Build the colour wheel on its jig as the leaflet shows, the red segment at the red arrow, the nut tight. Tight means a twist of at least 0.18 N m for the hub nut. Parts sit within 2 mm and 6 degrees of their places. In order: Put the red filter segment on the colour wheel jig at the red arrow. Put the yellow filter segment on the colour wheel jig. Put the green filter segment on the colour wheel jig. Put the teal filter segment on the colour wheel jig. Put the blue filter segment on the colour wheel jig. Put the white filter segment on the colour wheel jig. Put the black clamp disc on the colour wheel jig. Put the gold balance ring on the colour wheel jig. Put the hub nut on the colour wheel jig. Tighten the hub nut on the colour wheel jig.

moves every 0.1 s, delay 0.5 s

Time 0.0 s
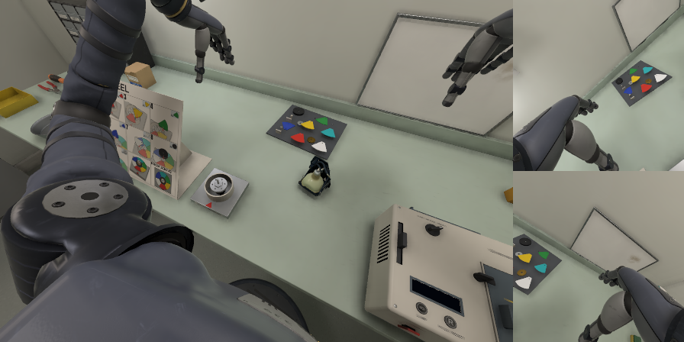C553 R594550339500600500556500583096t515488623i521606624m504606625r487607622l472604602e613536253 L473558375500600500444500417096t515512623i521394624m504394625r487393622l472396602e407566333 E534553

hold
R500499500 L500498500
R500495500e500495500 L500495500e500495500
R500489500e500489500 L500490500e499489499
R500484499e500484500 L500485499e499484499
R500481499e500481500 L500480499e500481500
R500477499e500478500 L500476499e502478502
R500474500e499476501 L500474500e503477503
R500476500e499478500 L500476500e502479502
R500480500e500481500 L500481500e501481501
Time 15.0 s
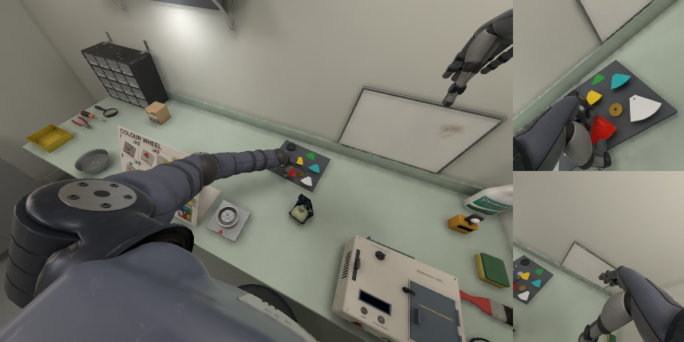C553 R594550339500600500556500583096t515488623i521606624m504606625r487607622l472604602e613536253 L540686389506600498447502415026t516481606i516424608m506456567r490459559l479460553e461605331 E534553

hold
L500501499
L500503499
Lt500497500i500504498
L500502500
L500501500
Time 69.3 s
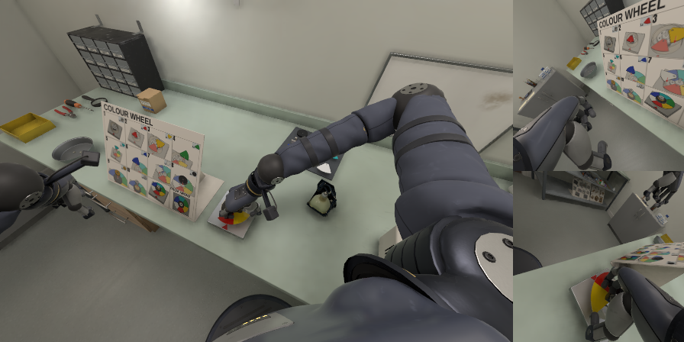C550 R489639319511599501401511491030t516516607i516579608m506544574r490540566l479539559e579555336 L393608312500600500569500428030t516484607i516422607m506457574r490460566l479461560e370583228 E476550

R498493500
R499492499
hold
hold
hold
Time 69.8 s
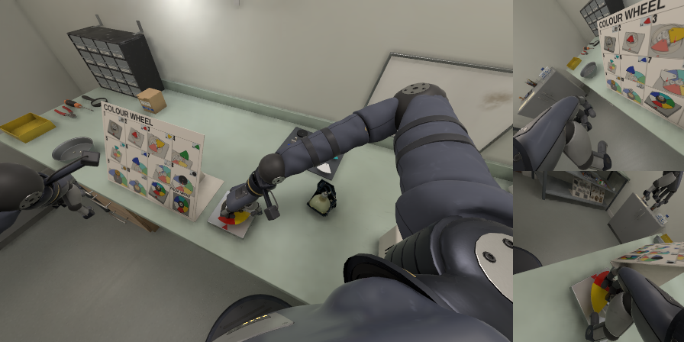C550 R489639319511599501401511491030t516516607i516578608m506544574r490540566l479539559e579555335 L393608312500600500569500428030t516484607i516422607m506457574r490460566l479461560e370583228 E476550

R501498500500507500500
R501496500500515501500
R501493499501524502500
R500492500501531502500
R500491500501535502500
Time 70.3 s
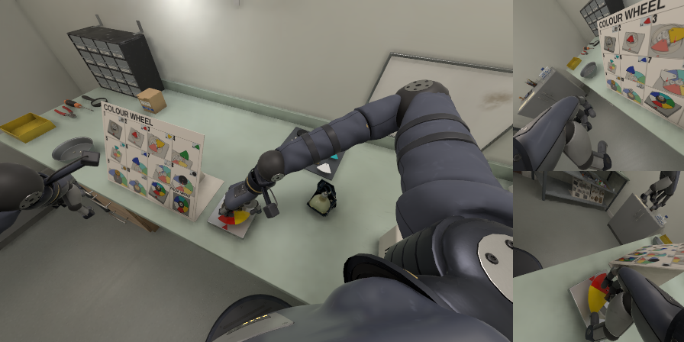C550 R489636319511599501401511491030t516516607i516578608m506544574r490540566l479539559e579553335 L393608312500600500569500428030t516484607i516422607m506457574r490460566l479461560e370583228 E476550

R500491500500536502500e494514501
R500492499500536502500e488513504
R501494497500536502500e481513506
R502499496499536501500e475515507
R502505496498536500500
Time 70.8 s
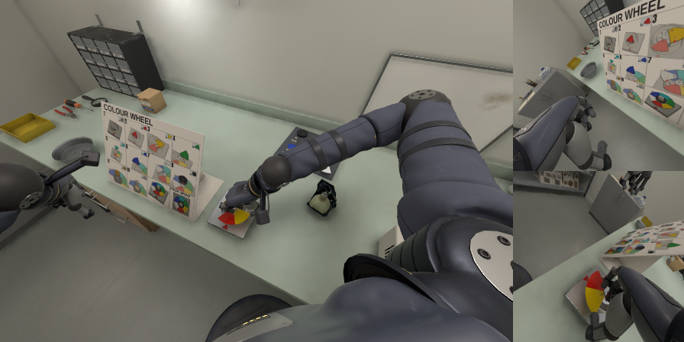C550 R489634319509600499403509524030t516516607i516578608m506544574r490540566l479539559e582558334 L393607312500600500569500428030t516484607i516422607m506457574r490460566l479461560e370583228 E476550

R501509498498535499500
R501510499498535499500
R501510499498535499500e469521501
R500509499497533499500e472518500
R500507500497529498500e476512500
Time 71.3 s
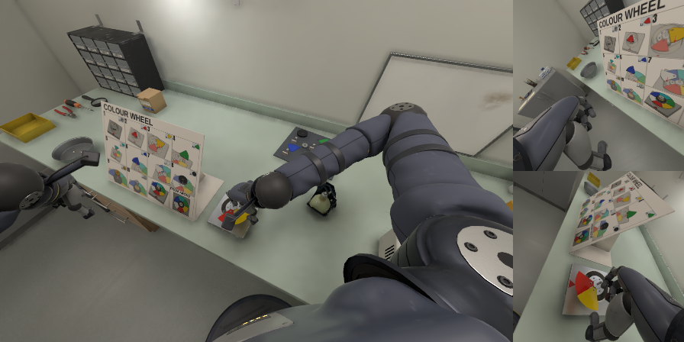C550 R489630318502600494438506579030t516516607i516578608m506544574r490540566l479539559e576566336 L393607312500600500569500428030t516484607i516422607m506457574r490460566l479461560e370583228 E476550

R500507500498525498500e478503502
R500506500498520499500e481494503
R500504500498516499500e486493503
R500502500499511499500e490493503
R500502500499506499500
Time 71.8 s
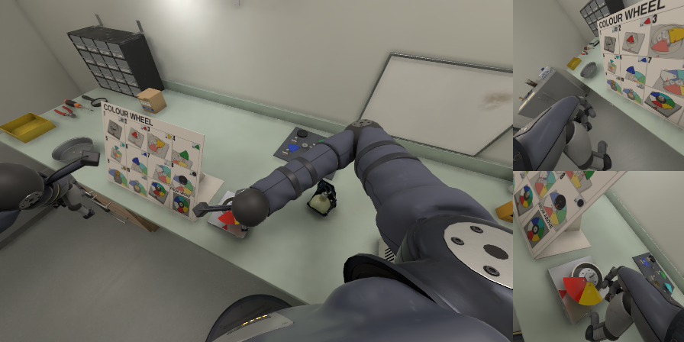C550 R489635317497599490498510599030t516516607i516578608m506544574r490540566l479539559e561577337 L393607312500600500569500428030t516484607i516422607m506457574r490460566l479461560e370583228 E476550

hold
R500500500500501500500e499497501
hold
hold
hold
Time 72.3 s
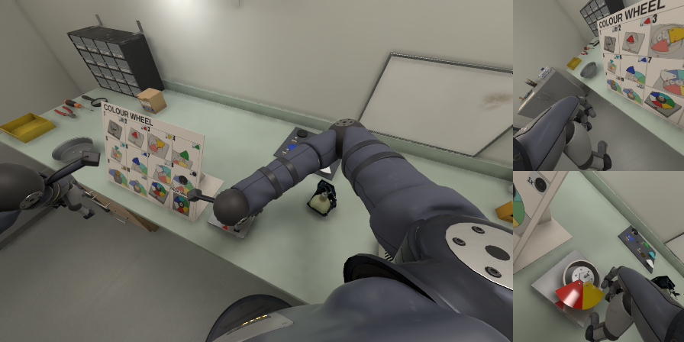C550 R489637317495599488532513594030t516516607i516578608m506544574r490540566l479539559e552576338 L393608312500600500569500428030t516484607i516422607m506457574r490460566l479461560e370583228 E476550

hold
hold
R502502499
R503504499
R503504499
R501503500
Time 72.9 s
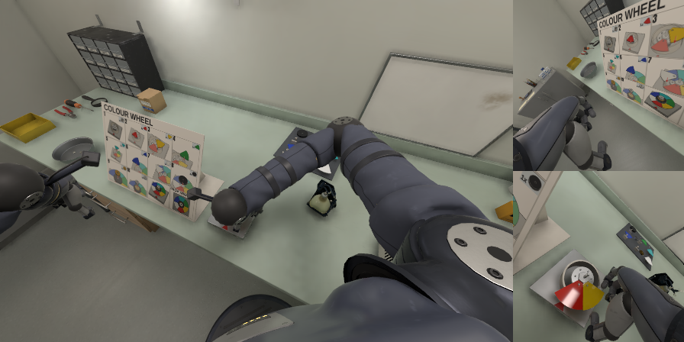C550 R489638317495599487535513593030t516516607i516578608m506544574r490540566l479539559e551576338 L393608312500600500569500428030t516484607i516422607m506457574r490460566l479461560e370583227 E476550

R500502500
hold
R499501499
R499500498500501500500
R499500497500502500500
R499500497500503500500
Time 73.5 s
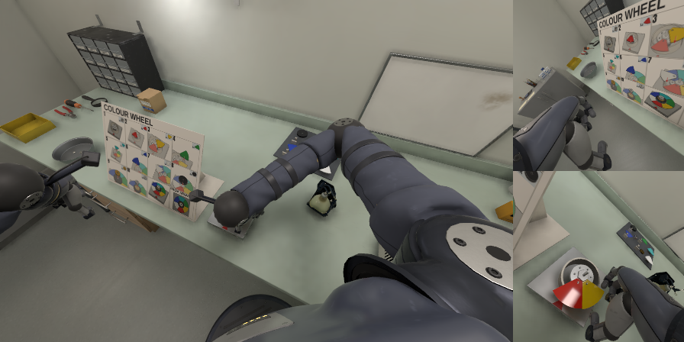C550 R490639317495599487535514593030t516516607i516578608m506544574r490540566l479539559e552576338 L393608312500600500569500428030t516484607i516422607m506457574r490460566l479461560e370583227 E476550

R499500498500504500500e495499501
R499500499500504500500e494495502
R499500499500503500500e494493502
R499500499500503500500e495493502
hold
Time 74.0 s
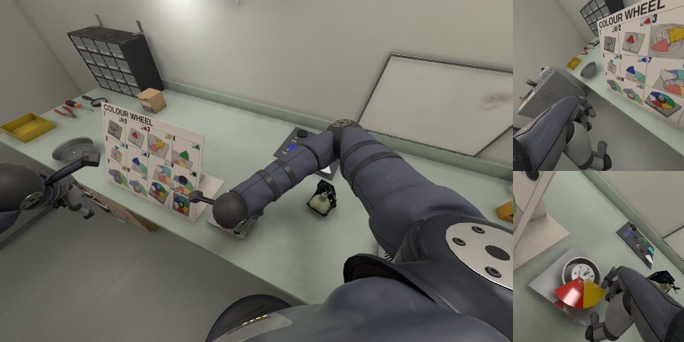C550 R490640316495599487536513592030t516516607i516578608m506544574r490540566l479539559e551577338 L393608312500600500569500428030t516484607i516422607m506457574r490460566l479461560e370583227 E476550

hold
R501499502
R502499503
hold
hold
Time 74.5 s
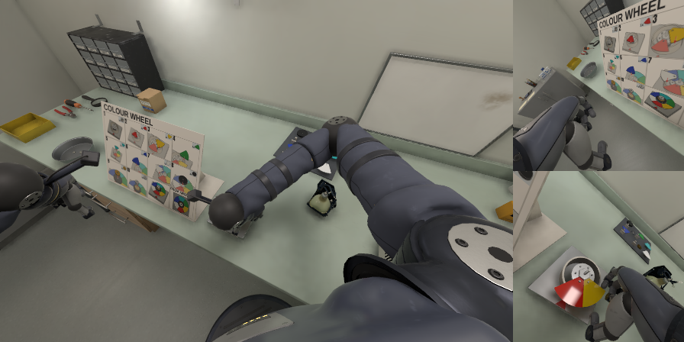C550 R489640315494599488542513590030t516516607i516578608m506544574r490540566l479539559e548575338 L393608312500600500569500428030t516484607i516422607m506457574r490460566l479461560e370583228 E476550

hold
hold
hold
R500489500
R501477501e498480504
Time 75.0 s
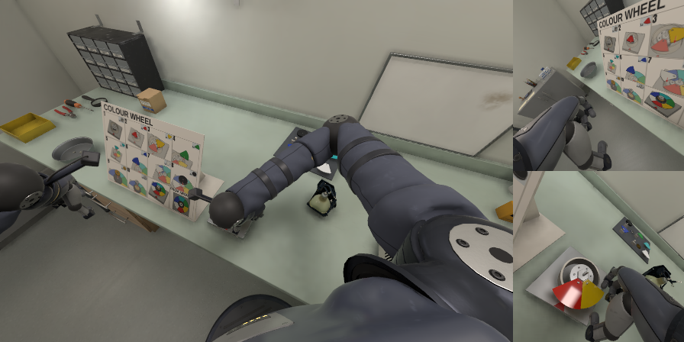C550 R490639316494599488542513590030t516516607i516578608m506544574r490540566l479539559e549574339 L393608312500600500569500428030t516484607i516422607m506457574r490460566l479461560e370583228 E476550

R505464505500502500500e499457507
R510457511500505499500e505442507
R520461522501506498500e521446502 Le500500500
R528470532501506498500e539463498
R533480539500506499500e548481493
R534488541500507499500e549489491
R535494542501507498500
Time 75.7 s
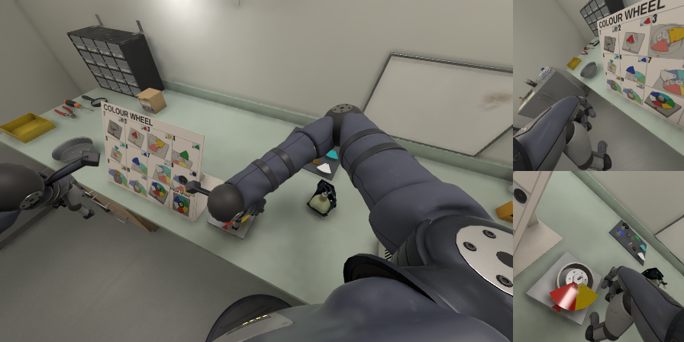C550 R491631317494599488543513589030t516516607i516578608m506544574r490540566l479539559e549565340 L393608312500600500569500428030t516484607i516422607m506457574r490460566l479461560e370583227 E476550

R535497541502506498500
R536499541502506498500
R537500541501507499500
R536501541501507499500e529499486
R535500541502507499500e522498488
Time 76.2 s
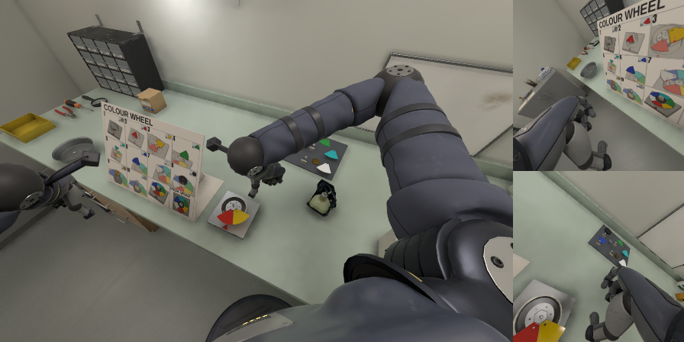C550 R503617332495599490553512584030t516516607i516578608m506544574r490540566l479539559e568548339 L393608312500600500569500428030t516484607i516422607m506457574r490460566l479461560e370583228 E476550

R535498542502506499500e521500488
R536498542502506499500e518500489
R537499540502507498500
R536498539502507499500
R535499539501506499500
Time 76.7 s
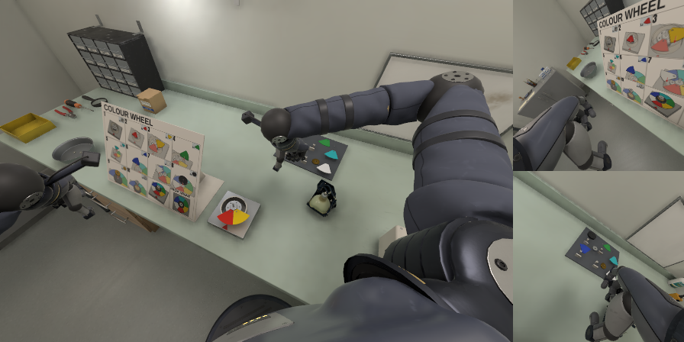C550 R524616356496600492564509577030t516516607i516578608m506544574r490540566l479539559e587548331 L392607312500600500569500428030t516484607i516422607m506457574r490460566l479461560e370583227 E476550

R535500539501506499500
R534501539502506499500
R534502540502507499500
R534503540502507499500
R534506539502506499500
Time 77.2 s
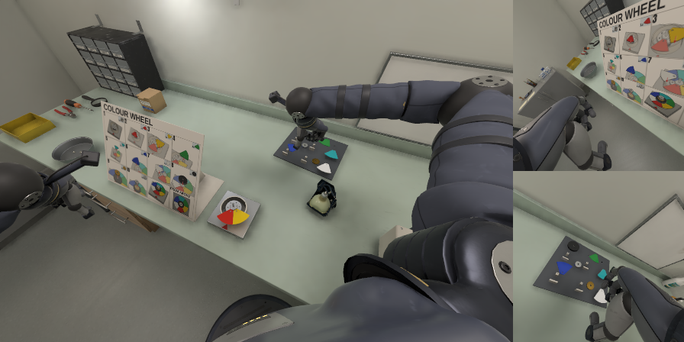C550 R543615378497600495573506568030t516516607i516578608m506544574r490540566l479539559e596548326 L392607312500600500569500428030t516484607i516422607m506457574r490460566l479461560e370583228 E476550

R533513538502506499500
R530520536502506499500e480507512
R526530532502507499500
R521536526502506499500
R513539516502505499500
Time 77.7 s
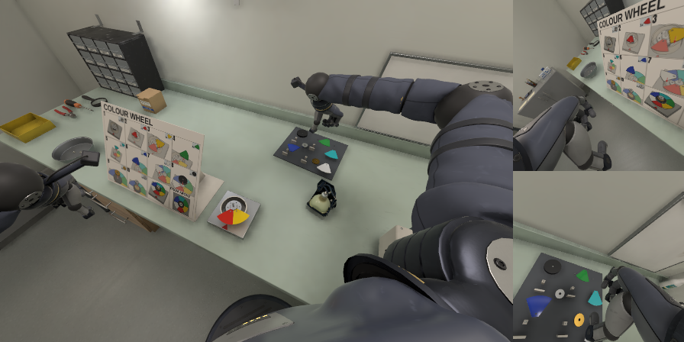C550 R562616399498600496580504559030t516516607i516578608m506544574r490540566l479539559e595550326 L393607312500600500569500428030t516484607i516422607m506457574r490460566l479461560e370583228 E476550

R506537508502505499500
R502532503502504499500
R500526501
R499517500
R499510500
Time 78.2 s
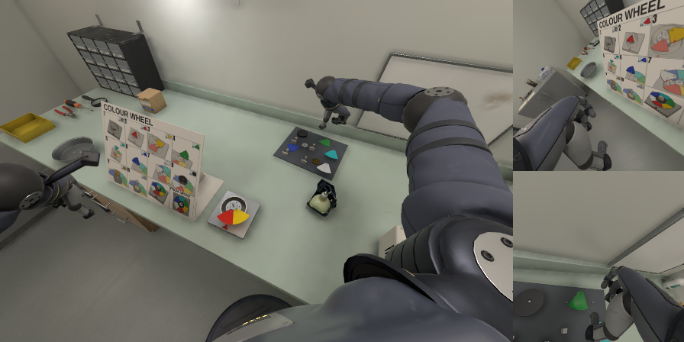C550 R578628417499600498587502550030t516516607i516578608m506544574r490540566l479539559e585557333 L393607312500600500569500428030t516484607i516422607m506457574r490460566l479461560e370583227 E476550

R500504500
hold
hold
R498506499502500497500
R497511498503500494500
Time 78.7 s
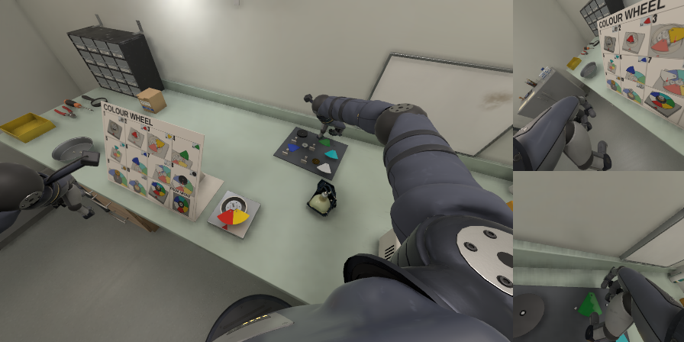C550 R580643420500600500589500545030t516516607i516578608m506544574r490540566l479539559e577566335 L393608312500600500569500428030t516484607i516422607m506457574r490460566l479461560e370583227 E476550

R497514498502500495500
R499512499
R500509500
R500505500
R502502500
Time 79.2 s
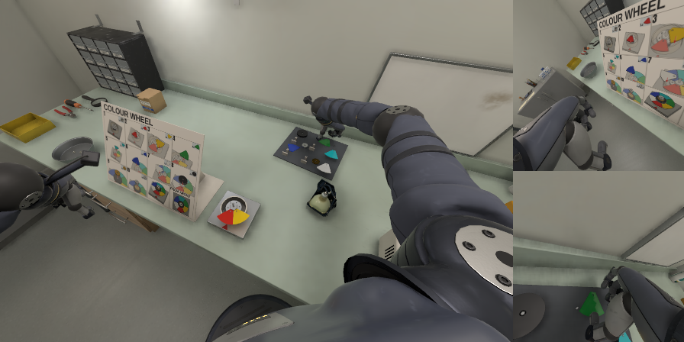C550 R580645420502600501589497545030t516516607i516578608m506544574r490540566l479539559e577567335 L393607312500600500569500428030t516484607i516422607m506457574r490460566l479461560e370583228 E476550

R503501501
R503502501499500503500t499500500
R502503501497500506500
R502502501498500505500
R500502500499500502500t500499500
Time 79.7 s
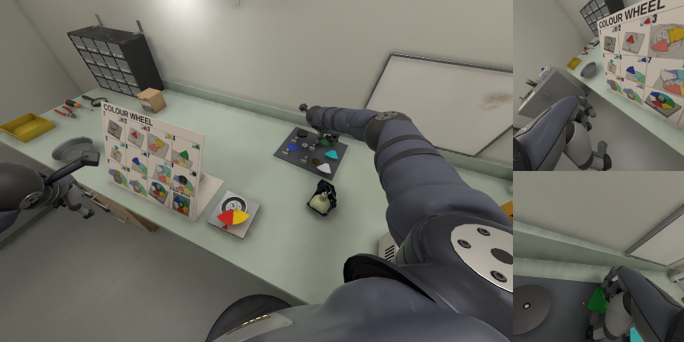C550 R579651419506600503589493545030t516516607i516578608m506544574r490540566l479539559e574570335 L393607312500600500569500428030t516484607i516422607m506457574r490460566l479461560e370583228 E476550

R500501500
hold
Ri500501500
hold
hold
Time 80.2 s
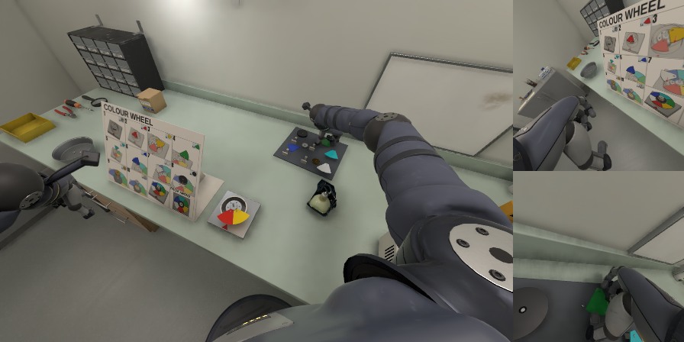C550 R580651420501600501589499545030t516516607i516578608m506544574r490540566l479539559e574571335 L393607312500600500569500428030t516484607i516422607m506457574r490460566l479461560e370583228 E476550

R500501499
Rt500503500i500496500
Rt501505499i501495500
hold
Rt500501500i500499500
Rt499502499i500497499m500500499r500500499l500500499
Rt499503499i500496499m500500497r500500497l500500497
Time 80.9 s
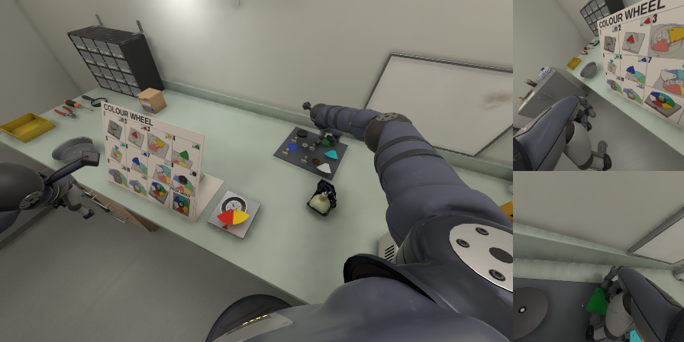C550 R580651420500600500589500545030t516516607i516579608m506544574r490540566l479539559e574571335 L393608312500600500569500428030t516484607i516422607m506457574r490460566l479461560e370583228 E476550

Rt500503499
Rm500500497r500500497
R501500500m500500497r500500497l500500498
hold
R500499500m500500497r500501498l500501498
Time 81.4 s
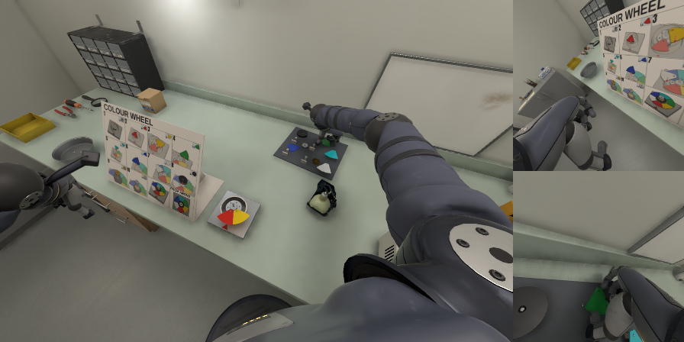C550 R580651419500600500589500545027t516518607i516576608m506544573r490540566l479539559e574571335 L393607312500600500569500428030t516484607i516422607m506457574r490460566l479461560e370583228 E476550

R500498500
R500496500
R500494500t499503499r500501499l500500499
R499493500e502492500
R499492499
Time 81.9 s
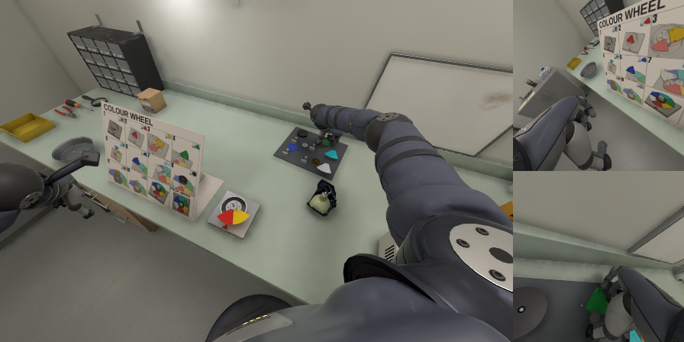C550 R581651419500600500589500545027t517518607i516577608m506544569r490540561l478540555e574571335 L393607312500600500569500428030t516484607i516422607m506457574r490460566l479461560e370583228 E476550

R500490499
R500490499
R500490500
R500492500
hold
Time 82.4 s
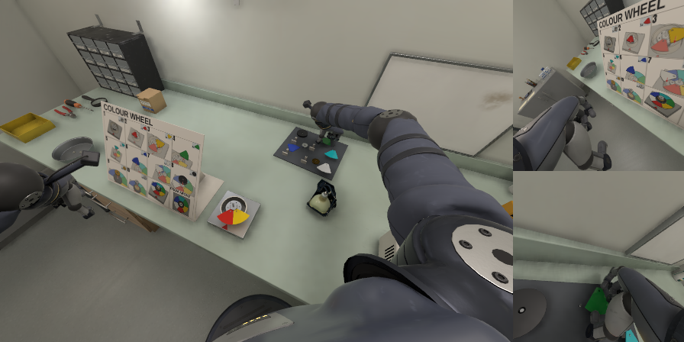C550 R580649419500600500589499545027t516518607i516577608m506544567r490541560l478540554e575569335 L393607312500600500569500428030t516484607i516422607m506457574r490460566l479461560e370583228 E476550

hold
hold
R499489499500497500500t500504499i501494498m500501498r500501499
R498478498500493500500i501493498r500501498l500501499
R496468496500488501500m500500497l501501498
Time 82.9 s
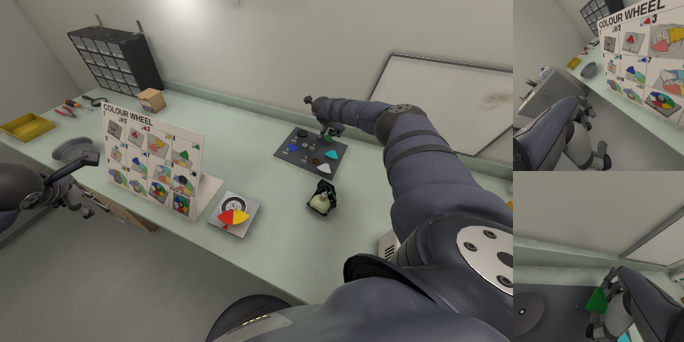C550 R580644419500600500589500545027t516518607i516577608m506544567r490541559l478540554e578566335 L393607312500600500569500428030t516484607i516422607m506457574r490460566l479461560e370583228 E476550

R492465494500484501500m500500498r499501498
R488464490500482501500
R484466485500481501500e529480483 Le500500500
R480471480499481501500
R477476476499481501500
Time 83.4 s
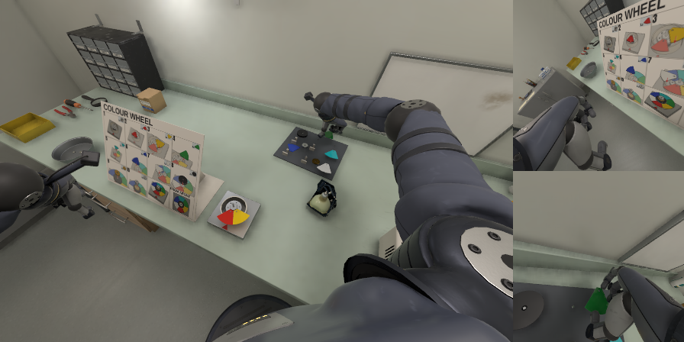C550 R580640419500600500587499549027t516518607i516577608m506544566r490542559l478540553e581563334 L393608312500600500569500428030t516484607i516422607m506457574r490460566l479461560e370583227 E476550

R475482473500481501500
R473487472500481502500m500501499r500500499l500501499
R472492472499481502500
R473495471499481501500
R473498470500481501500
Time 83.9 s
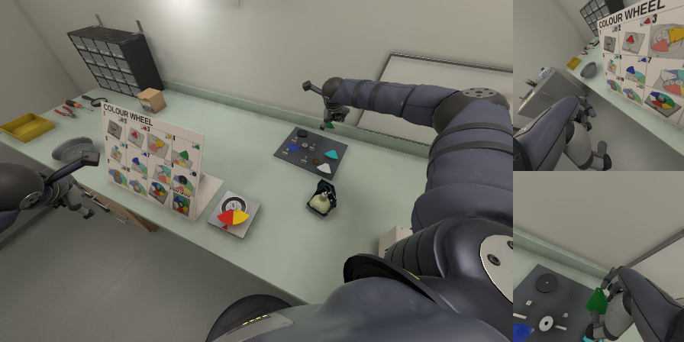C550 R571621411499600500564501577027t516518607i516577608m506544564r490543557l479541552e596553326 L393607312500600500569500428030t516484607i516422607m506457574r490460566l479461560e370583228 E476550

R473499470500482502500e511498488
R473501470500482502500
R472501471500481501500
R471502471500481501500
R470501471500481501500
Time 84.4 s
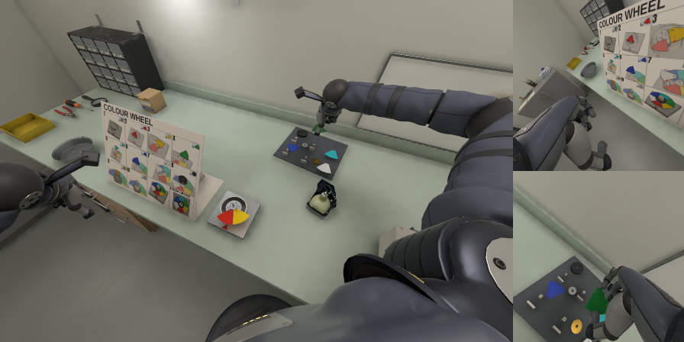C550 R557615396497600499533501594028t516518607i516577608m506545563r490543556l478542551e607551317 L393607312500600500569500428030t516484607i516422607m506457574r490460566l479461560e370583228 E476550

R471501471500481502500
R472500470500481502500
R472500470500481501500
R471500470501481501500
R469499470501481502500e497497503 Le500501500
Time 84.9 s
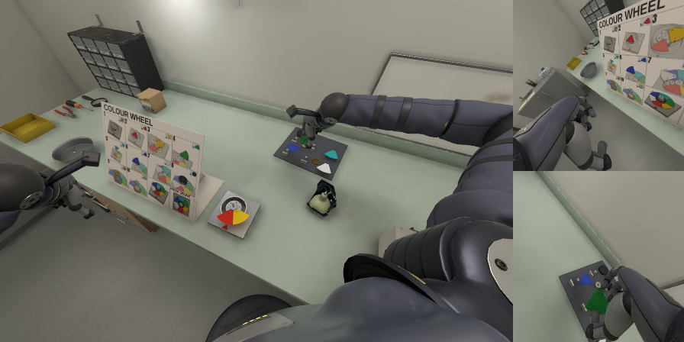C550 R542616380496600499499501600028t516518607i516577608m506545563r490543556l478542551e611552313 L393608312500600500569500428030t516484607i516422607m506457574r490460566l479461560e370583228 E476550

R470499471500481502500
R470499471500481501500
R471501470501481501500
R471502470501481502500
R471503470501481502500
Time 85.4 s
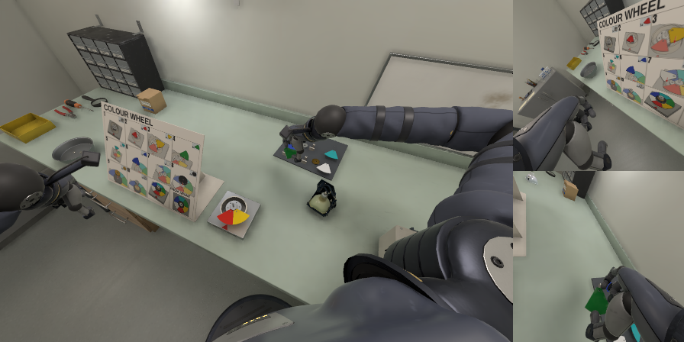C550 R526616364494600499464499593028t516518607i516577608m506545563r490543556l478542551e612553312 L393608312500600500569500428030t516484607i516422607m506457574r490460566l479461560e370583227 E476550

R471504470501481502500t498504499
R472506472501482502500e484497514
R473510472501482501500e482500516
R474514473501481501500e481504516
R477519475501481502500e482507515
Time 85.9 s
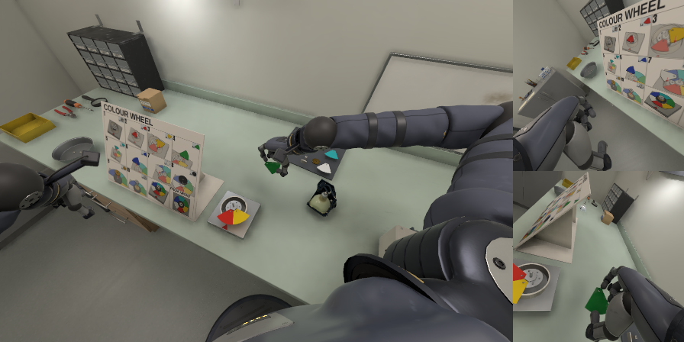C550 R512616350493600498437497577028t516518607i516576608m506545563r490543556l478542551e608552315 L393607312500600500569500428030t516484607i516422607m506457574r490460566l479461560e370583228 E476550

R481523480501483502500
R487526485501485502500
R493528491501487501500
R498526497501492501500
R500523500
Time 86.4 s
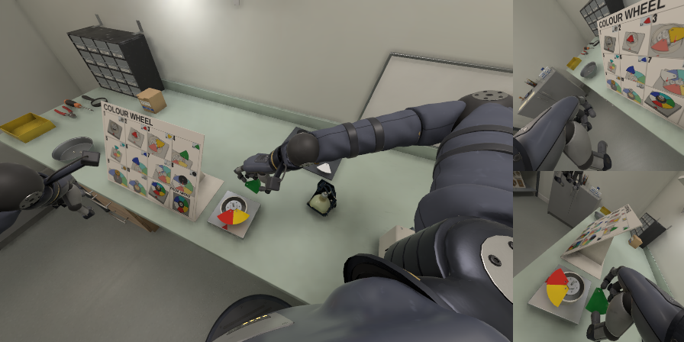C550 R495621333491600497412494548028t515518607i516576608m506545563r490543556l478542551e600553323 L393607312500600500569500428030t516484607i516422607m506457574r490460566l479461560e370583228 E476550

R500516501
R500509501t501505499
hold
hold
hold
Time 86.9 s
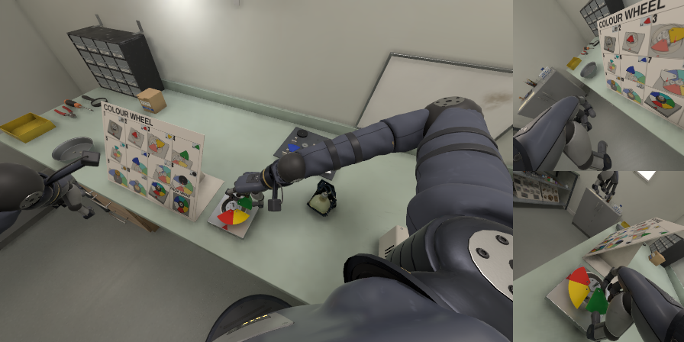C550 R490634328490599497404491527028t515518607i516576608m506545563r490543556l478542551e593558328 L393608312500600500569500428030t516484607i516422607m506457574r490460566l479461560e370583228 E476550

hold
hold
R499501499501501499500
R498502499502502499500
R498502499
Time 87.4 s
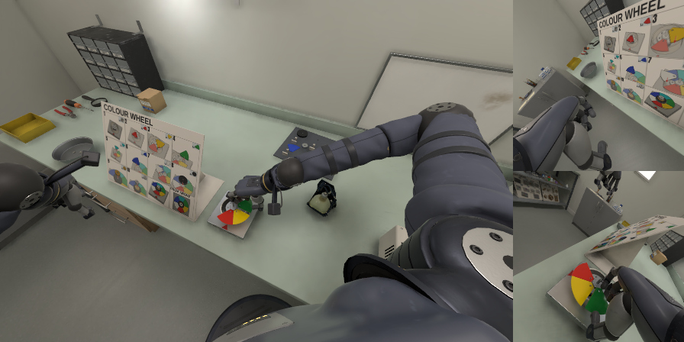C550 R490639328490599497404491527028t516517607i516576608m506545563r490543556l478542551e592561328 L393608312500600500569500428030t516484607i516422607m506457574r490460566l479461560e370583228 E476550

hold
R499501500
R500502500
hold
hold
hold
